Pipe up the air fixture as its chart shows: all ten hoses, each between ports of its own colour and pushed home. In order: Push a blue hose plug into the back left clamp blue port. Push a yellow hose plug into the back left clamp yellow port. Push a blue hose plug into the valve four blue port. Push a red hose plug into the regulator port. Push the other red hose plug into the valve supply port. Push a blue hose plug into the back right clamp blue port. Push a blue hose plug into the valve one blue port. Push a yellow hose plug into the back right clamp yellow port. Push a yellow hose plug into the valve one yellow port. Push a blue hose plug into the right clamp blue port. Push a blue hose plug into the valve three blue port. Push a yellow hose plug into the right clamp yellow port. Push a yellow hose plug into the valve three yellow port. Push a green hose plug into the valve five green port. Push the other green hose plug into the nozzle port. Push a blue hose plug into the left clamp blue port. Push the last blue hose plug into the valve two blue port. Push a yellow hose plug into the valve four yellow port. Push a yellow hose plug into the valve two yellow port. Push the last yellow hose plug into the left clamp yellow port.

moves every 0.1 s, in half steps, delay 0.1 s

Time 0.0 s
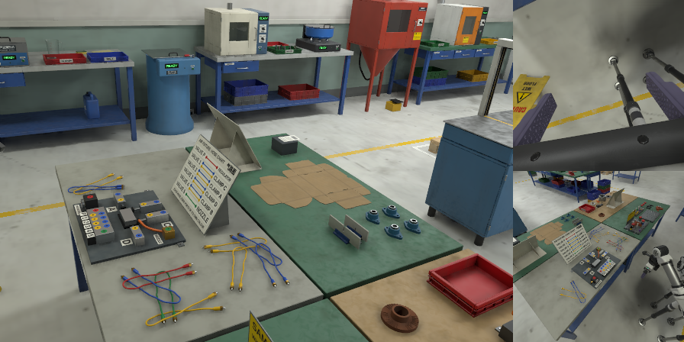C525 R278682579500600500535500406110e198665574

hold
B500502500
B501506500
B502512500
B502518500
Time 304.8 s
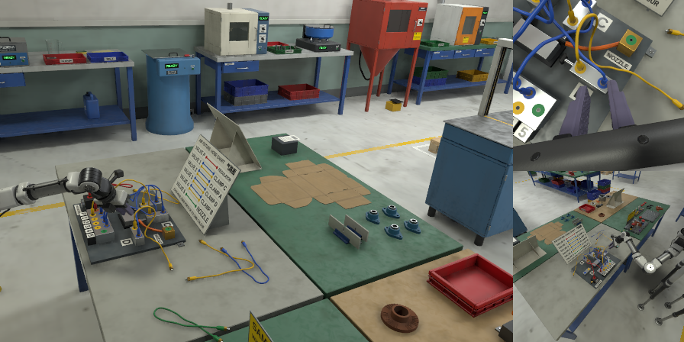C525 R395710595537581546593472474023e287690563

R521476461476486478505
R521482463474488478505
R520486466472488479505
R519494466472488479500
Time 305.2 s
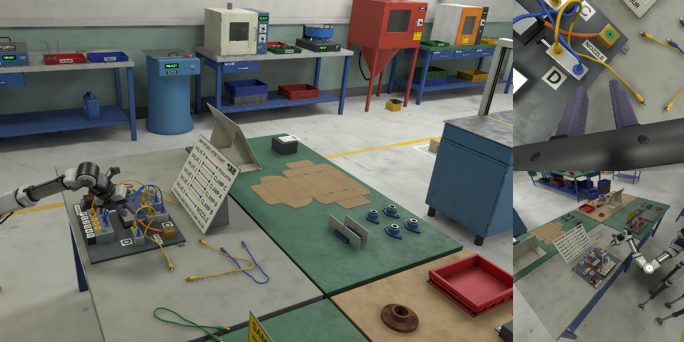C525 R398707589545582536589457488028e290695561

R519498468470488480500e506526489
R521502467469490483500
R521502472468492485500
R523502471468494485503
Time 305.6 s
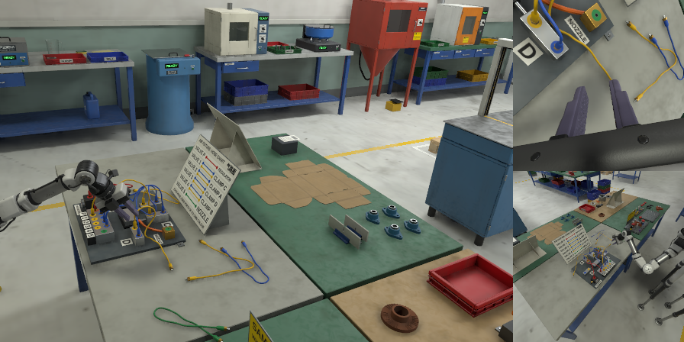C525 R402707582553582522583445505028e292700559

R523502471466494486500
R523502471466496490500
R523504473465498493496e522510495
R526508474464500496500e523506497
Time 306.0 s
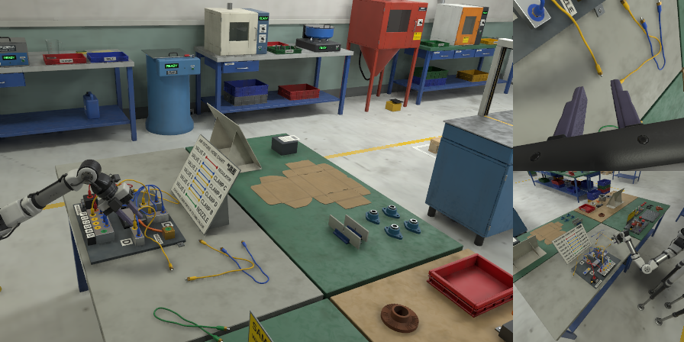C525 R407708577559581504578442521031e296704557

R524510475462500498500
R524512475463502500506
R523514477464504502500
R524516479464504506500
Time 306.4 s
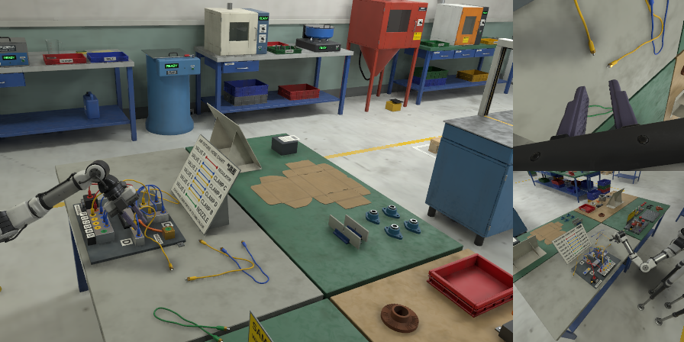C525 R412710572559579482578449535027e302705556

R523518482465506510500
R520520485466508512500
R519522488467508514504
R517526489470510517500
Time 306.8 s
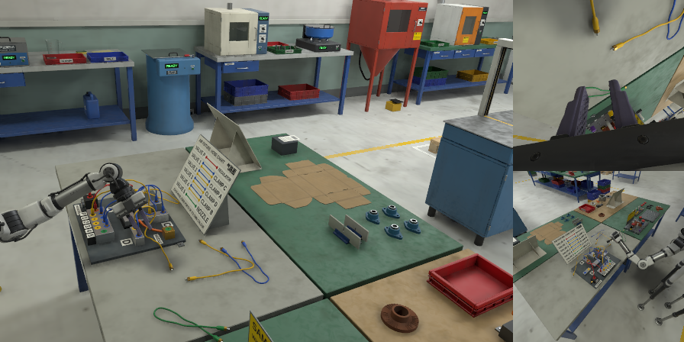C525 R417714569552576461584465542027e311703557

R517526489473510518500
R514522492478508516497
R509514496486506512500
R504508498492504508500
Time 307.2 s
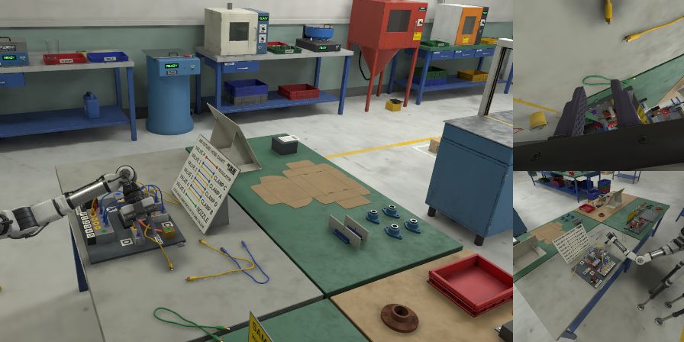C525 R419719567540573445590482540031e319700557

hold
hold
hold
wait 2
B504503500
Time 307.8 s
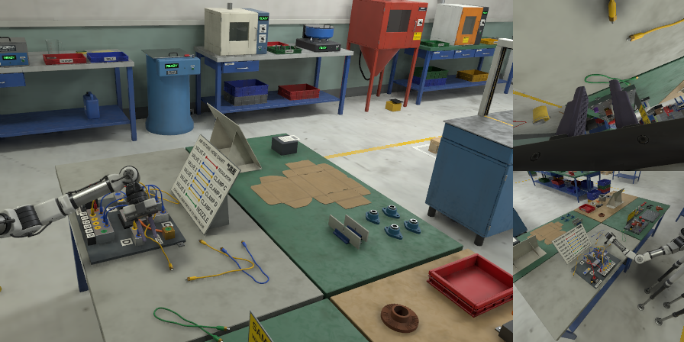C525 R419719567539573444590482540028e320699557

B514510500
B527519500
B537525500
B537526499
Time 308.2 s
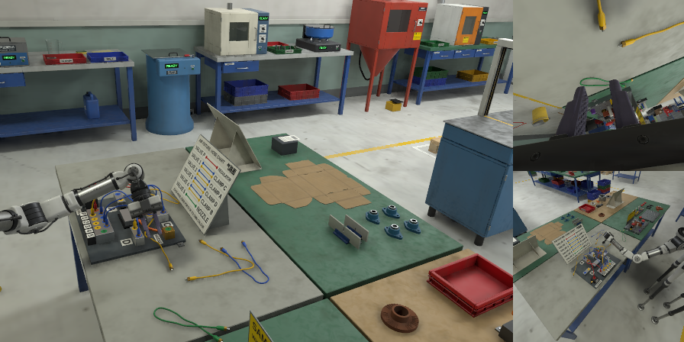C525 R426719576540573445590482540028e326699566

B528520499
B513509500
hold
hold
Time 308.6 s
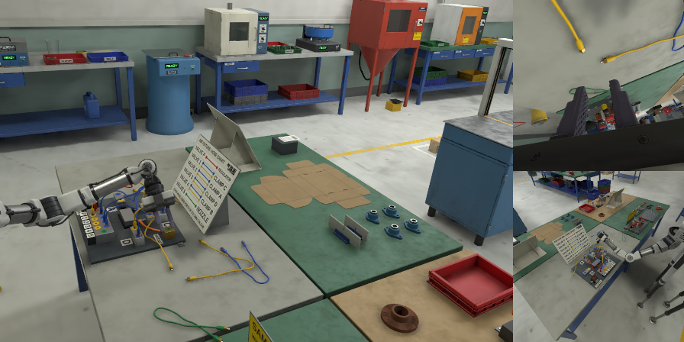C525 R431719583539573444590482540028e332699574

hold
hold
hold
hold
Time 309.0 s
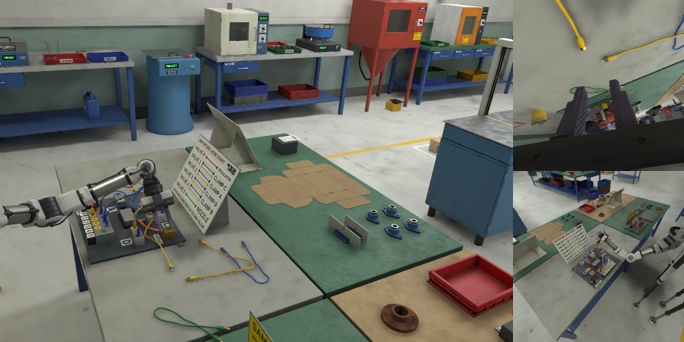C525 R431719583539573444590482540028e331699573

R502506499494504502500
R504516500490506506500
R506526500485510511500
R507534495481514512500
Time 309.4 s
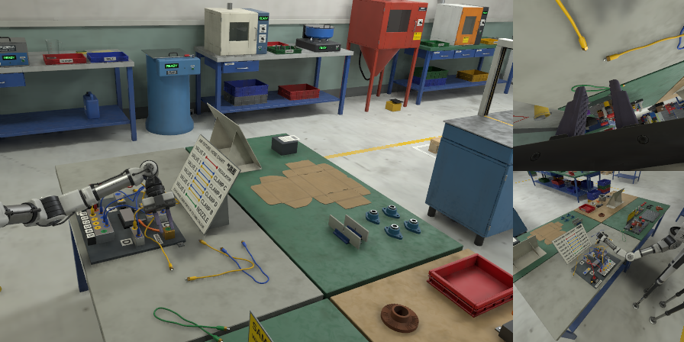C525 R431722583534571438592488538028e336697573

R508550492482514514500
R509566490484512513500
R508576484
R510576476
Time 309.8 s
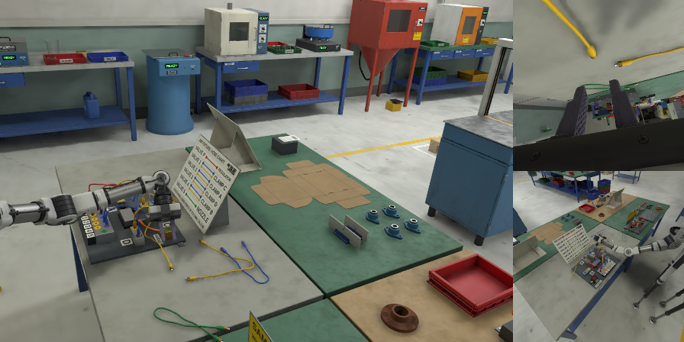C525 R433734581523566428595500531028e347695569

R505562476
R504542479
R502520488500500500500
R500508496
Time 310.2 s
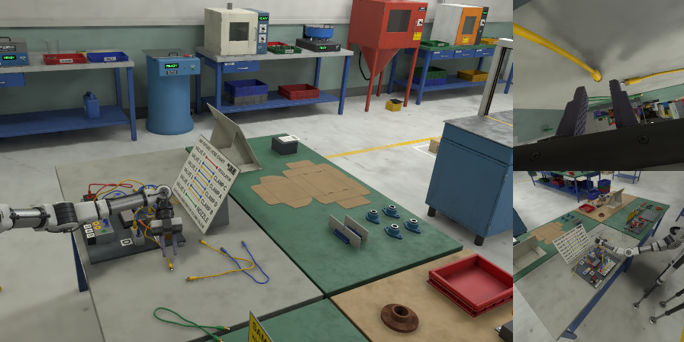C525 R434743577523566428595500531028e347700567

hold
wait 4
R500498500
hold
hold
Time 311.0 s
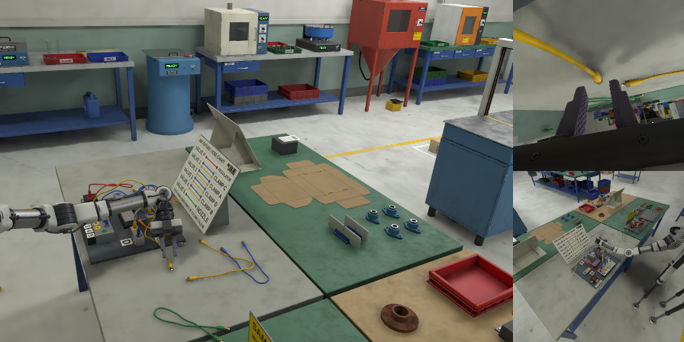C525 R434743577523566428595500531028e347700567

hold
R500506494500498500494
R502510488500494500500
R503516481500492500500e478520498
R504518479500492500504
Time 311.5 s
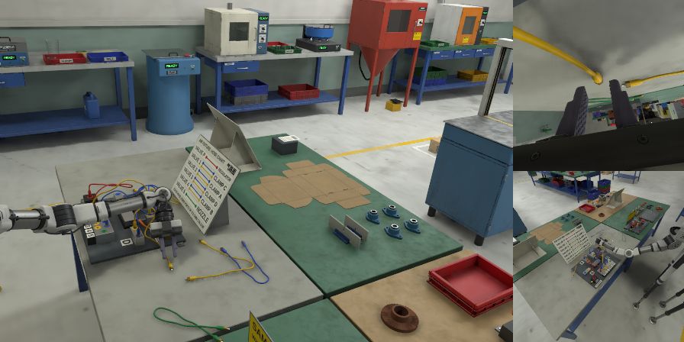C525 R434744575525566429594500533028e344703566

R506522478500494500515
R506522478500496500500
R506518484
R504512490500500500486
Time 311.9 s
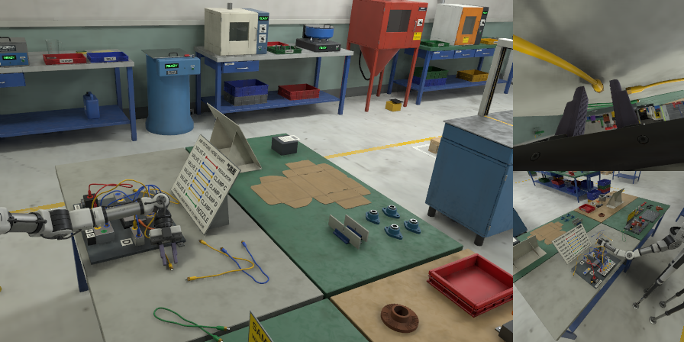C525 R435749571528566430593500536037e342707565

R502506495
hold
R501504497500500500463
hold
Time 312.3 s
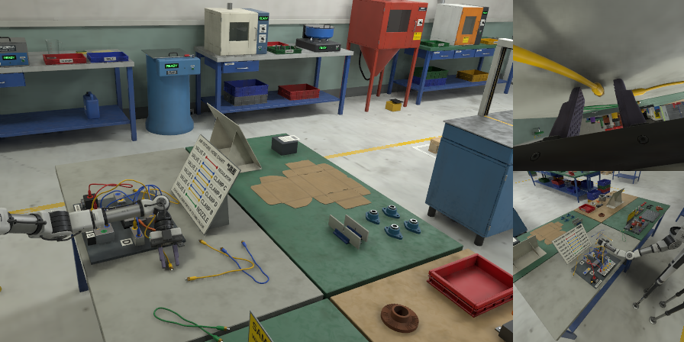C525 R435749570527566430593500536019e342707565

R504504498
hold
hold
hold
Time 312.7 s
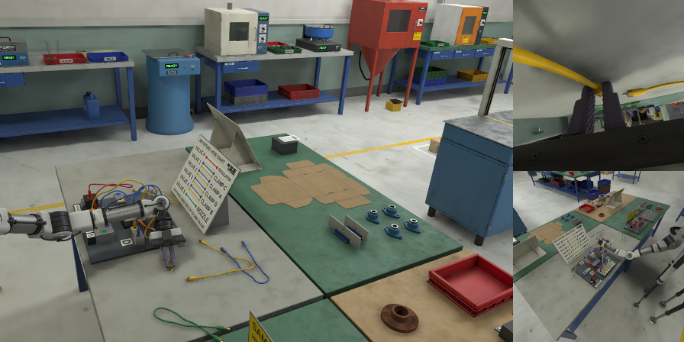C525 R435749570527566430593500536011e342707565

R502480499
R500454500500498500500
R497420503500496500500
R493402509500494500500
R494394511502492495500e474478526
